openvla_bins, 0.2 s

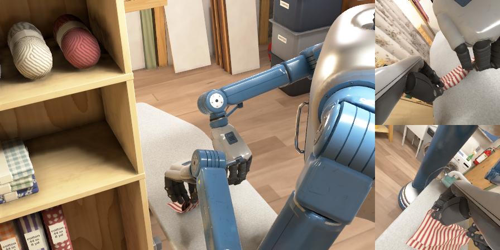R 168 179 1639, 2 82 57, 52 48 -71, 0, tips 22 57 177, 31 75 179, 6 72 178, -18 70 173, -39 73 155. L 13 235 1563, 1 80 60, 53 50 -68, 0, tips 21 -54 176, 31 -70 178, 6 -71 176, -17 -70 172, -39 -73 155. Camera 2028, -5 -84 -54

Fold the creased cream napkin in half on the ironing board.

138 119 110 129 128 128 0 128 128 128 128 128 128 128 128 128 128 128 128 128 128 128 138 120 111 128 128 128 0 128 128 128 128 128 128 128 128 128 128 128 128 128 128 128
